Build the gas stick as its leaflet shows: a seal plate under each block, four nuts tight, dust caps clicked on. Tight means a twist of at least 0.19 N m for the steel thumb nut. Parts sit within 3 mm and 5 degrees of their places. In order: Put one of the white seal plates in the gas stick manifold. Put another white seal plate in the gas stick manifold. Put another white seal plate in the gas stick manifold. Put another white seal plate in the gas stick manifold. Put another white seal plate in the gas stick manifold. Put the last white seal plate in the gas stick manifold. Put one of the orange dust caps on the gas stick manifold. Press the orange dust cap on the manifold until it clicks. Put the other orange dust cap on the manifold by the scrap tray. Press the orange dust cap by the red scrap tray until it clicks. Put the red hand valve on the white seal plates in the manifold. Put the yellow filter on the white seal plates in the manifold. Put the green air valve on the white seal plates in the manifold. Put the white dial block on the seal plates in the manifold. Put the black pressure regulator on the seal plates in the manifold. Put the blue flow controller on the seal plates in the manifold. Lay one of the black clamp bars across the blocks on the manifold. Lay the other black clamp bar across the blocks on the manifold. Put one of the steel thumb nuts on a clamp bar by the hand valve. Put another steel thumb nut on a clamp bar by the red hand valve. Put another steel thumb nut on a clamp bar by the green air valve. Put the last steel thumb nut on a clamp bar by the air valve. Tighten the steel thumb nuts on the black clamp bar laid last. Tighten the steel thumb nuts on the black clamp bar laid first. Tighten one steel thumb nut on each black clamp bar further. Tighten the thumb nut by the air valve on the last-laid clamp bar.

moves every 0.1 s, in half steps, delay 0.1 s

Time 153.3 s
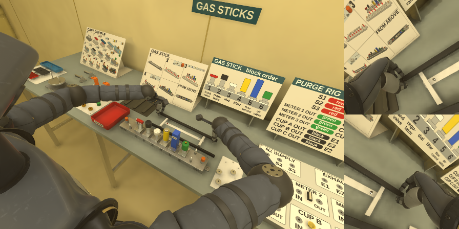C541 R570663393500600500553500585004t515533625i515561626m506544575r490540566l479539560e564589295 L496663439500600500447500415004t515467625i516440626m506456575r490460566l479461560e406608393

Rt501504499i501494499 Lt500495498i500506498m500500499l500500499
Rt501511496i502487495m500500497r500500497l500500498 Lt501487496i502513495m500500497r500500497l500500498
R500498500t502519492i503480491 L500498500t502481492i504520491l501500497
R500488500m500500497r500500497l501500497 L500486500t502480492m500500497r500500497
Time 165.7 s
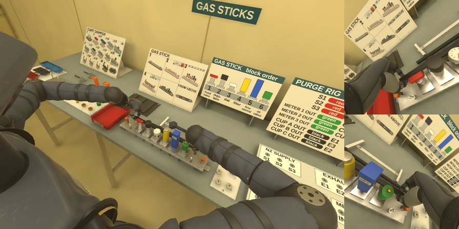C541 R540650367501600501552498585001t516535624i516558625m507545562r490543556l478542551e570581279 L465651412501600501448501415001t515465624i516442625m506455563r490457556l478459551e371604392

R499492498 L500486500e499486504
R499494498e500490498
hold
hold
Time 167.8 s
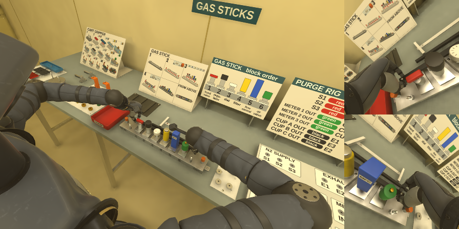C541 R540655367501600500551499586002t515535624i516558625m507545562r490543556l478542551e570583281 L465656412501600501449501414002t515465624i516442625m506455563r490457556l478459551e370605392

Rt500499500i500501500 Lt500501500i500499500
Rt500498500i499502500 L498500500t500502500i499498500
R500500500t500497499i499503499 Lt500503499i499497499
Rt500497499 Lt500502500
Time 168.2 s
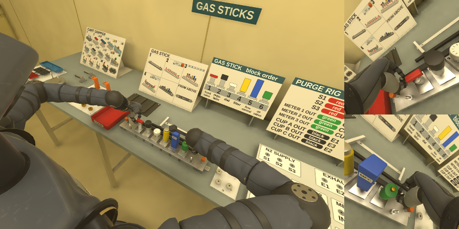C541 R540656367501600500551499586006t515532624i516561626m507545562r490543556l478542551e570583281 L465656412501600501449501414005t515468624i516439625m506455563r490457556l478459551e370605392

Rt500498500
Ri500502500m500500502r500499502l500499501 Li500499500m500500502r500501502l500501502
R500496500m500499507r500498506l501498505 L500498500t500501500i500499500m500501507r500500504l500501503
R500476500m500499505r500499504l500498503 L500484500i500498500m500500506r500501504l501503504
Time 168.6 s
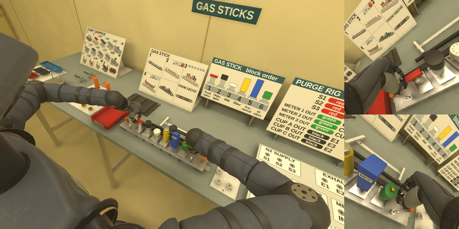C541 R540656367501600500551499586009t515530624i516563625m507545563r490542557l478542551e570583281 L465656412501600501449501414008t515469624i516438625m506455564r490458557l478459552e370605392

R500456500m500499507r500498504l501498505 L500470500t500501500m500500503r500503504l501501505
R498448500m500500505r500499505l500500503e499470494 L500466498m500502504r500502504
R498454500m500500505l500500503e499472496 L500472498m500502504r500501505
R500474500r500501503l500500502e501486494 L500484500l500500502
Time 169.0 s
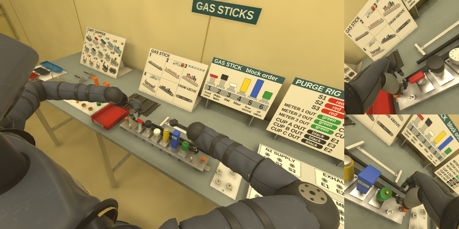C541 R540646367501600500551499586009t515530624i516564625m507543572r490540564l478540557e570578279 L465650412501600501449501414008t515470624i516436625m506458571r490460564l479461558e370603392

Rm499500502r500500502e500496498 Lm500500502
Rl501500501 Lm500499502
Rr500500501l501500501
hold
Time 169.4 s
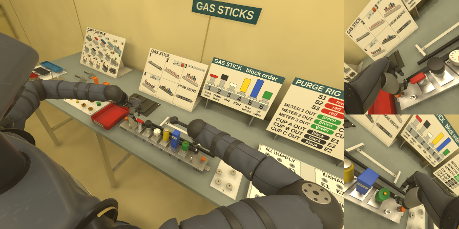C541 R540645367501600500551499586008t515530624i516564625m506543574r490540566l478540559e570577279 L465649412501600501449501414009t515470624i516436625m506458573r490460566l478461559e370603392

Lm500499501
Rt500498500i499502501m500500501
Rt499490502i500513503m500501512
Rt499475502i501526502m499513533
Rt500465500i504534499m498542547
Rt501468497i508529496m499554538
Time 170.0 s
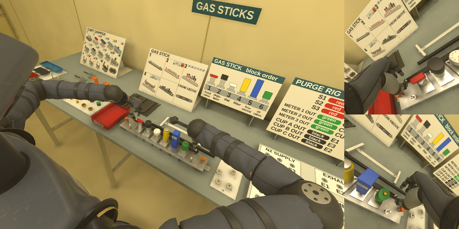C541 R540645367501600500551499586036t514514627i516583628m505548597r490540566l479539559e570577279 L465649412501600501449501414009t515470624i516436625m507457574r490460566l478461559e370603392

Rm501548518
Rm502527502
Rt500497499m502512499
hold
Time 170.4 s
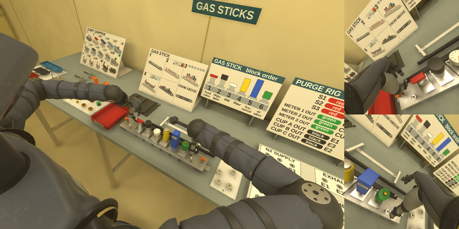C541 R540645367501600500551499586096t515489623i523602626m506603625r490540566l479539559e570577279 L465649412501600501449501414009t515470624i516436625m507456574r490460566l478461559e370603392

hold
hold
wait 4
R493480511498500501500t500505501i501501500m500498500 L504488509
R488462524495500503500t500515501i501493499m500489500 L509480523
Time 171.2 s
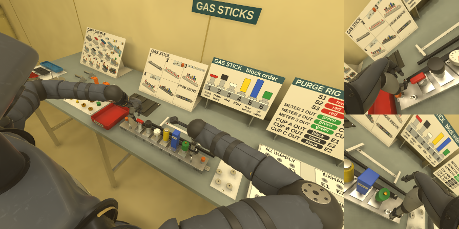C541 R540644368500600500551500586096t515489623i523601626m506606625r490540566l479539559e570577280 L465648413501600501449501414009t515470624i516436625m507456574r490460566l478461559e371602392

R476454550490500506500t500516501i500491500m500487500 L517488547
R462456571485500509500t500513500i500490499m500488500 L528502571500500502500
R455458582483502510500t500512500i500489500m500488500e455470592 L534508580e545496511
R458466578483502510500t500514500i500489500m500488500 L531510575e537492509
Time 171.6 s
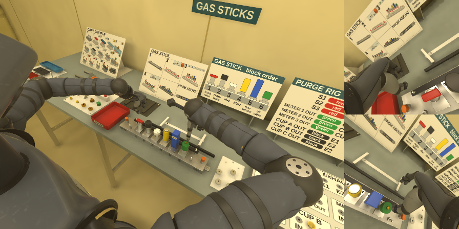C541 R532634381494599490551512585068t515507624i524589625m506590625r490540566l479539559e563571295 L471647426500600500449500414009t515470624i516436625m507456574r490460566l478461559e378601394

R466486562485500509500t500515500i500488500m500488500 L519514550500502500500e526502504
R475514545490500508500t500512500i500489500m500488500 L509520523e512508501
R485548527495500505500t500509500i500488500m500488500 L503514505e504508499
R492576515t500508500i500488500m500488500
